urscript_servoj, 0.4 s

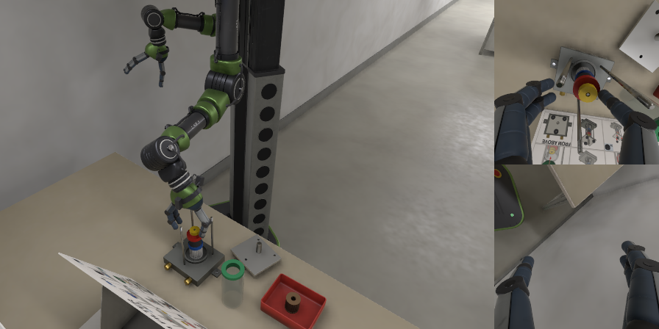R joints 0 -40 142 0 -111 0, 270 -220 272, 52 0 -85, 85 0 52, 126, tips 0 -75 146, 12 74 147, -12 74 147. L joints 42 -5 93 -40 -87 -90, 293 510 131, 0 1 -100, -65 76 0, 64, tips 0 42 146, 12 -41 147, -12 -38 147. Torso joints 816. Base. Camera 442 1222 882, -33 -73 -59, -92 38 4
servoj([-0.0021, -0.6912, 2.4732, -0.0017, -1.9289, -0.0009]) # right
rq_move(0) # right
set_thumb([0.000, -0.075, 0.146]) # right
set_index([0.012, 0.074, 0.147]) # right
set_middle([-0.012, 0.074, 0.147]) # right
servoj([0.7365, -0.0822, 1.6269, -0.7011, -1.5264, -1.5744]) # left
rq_move(125) # left
set_thumb([0.000, 0.042, 0.146]) # left
set_index([0.012, -0.041, 0.147]) # left
set_middle([-0.012, -0.038, 0.147]) # left
set_torso([0.816])
set_base([0.000, 0.000, 0.0000])

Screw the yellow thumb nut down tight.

servoj([-0.0058, -0.6910, 2.4731, -0.0015, -1.9296, 0.0029]) # right
servoj([0.7824, -0.0816, 1.6256, -0.7002, -1.4968, -1.6099]) # left
rq_move(169) # left
set_thumb([0.000, 0.030, 0.146]) # left
set_index([0.012, -0.029, 0.147]) # left
set_middle([-0.012, -0.027, 0.147]) # left
set_base([0.000, 0.000, -0.0004])
